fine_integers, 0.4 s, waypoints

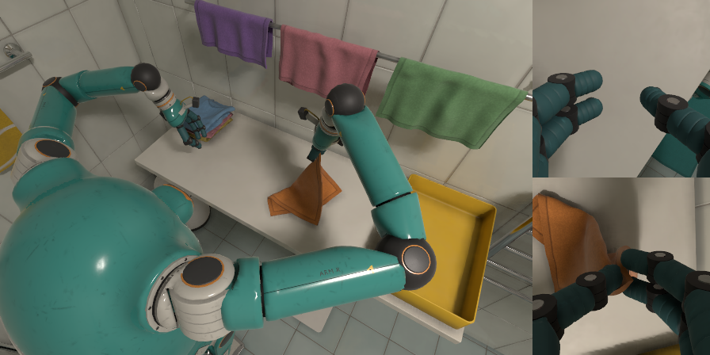R 499 -188 1073, 22 27 -94, 97 0 23, 0, tips 0 -6 143, 12 8 146, -12 7 145. L 397 164 1001, 20 -35 -91, -82 -57 4, 27, tips 0 23 146, 12 -22 147, -12 -22 147. Base. Camera -12 -407 1667, 48 37 -79, 58 -81 -2
49921,-18826,107317,-21359,-21985,-5458,0,0,-642,14320,1151,801,14615,-1152,725,14524,39701,16432,100058,25502,-13164,5106,2738,0,2280,14551,1152,-2176,14679,-1151,-2160,14681,0,0,0

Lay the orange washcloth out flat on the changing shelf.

54925,-7563,99426,-21228,-21769,-6559,0,0,328,13841,1152,-225,14166,-1151,-66,14190,39700,16435,100054,25503,-13163,5105,2765,0,2357,14495,1151,-2259,14621,-1152,-2199,14738,3,-1,0
